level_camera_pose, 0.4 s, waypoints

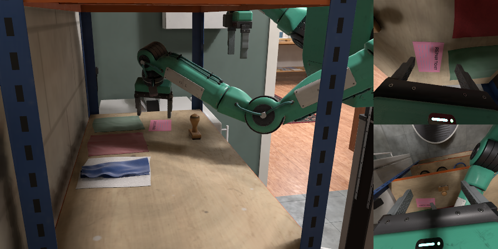R 156 106 1058, 0 100 0, 18 0 -98, 110. L -109 307 1084, -4 94 35, -99 -7 8, 91. Camera 367, 0 31 95, 100 0 0
R539527515500600500518500402110 L473577521496594535401493508091

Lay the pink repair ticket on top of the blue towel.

R539526514500600500518500402110 L475579531499589545400501494091
